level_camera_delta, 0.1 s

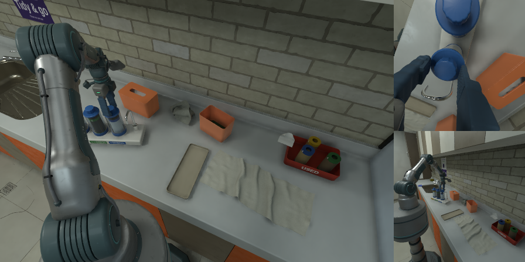R -402 692 751, 1 100 0, 11 0 99, 56. Base. Camera 901, 1 76 65, 100 -1 0

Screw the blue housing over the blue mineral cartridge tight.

R490501499500459501500 B500500500
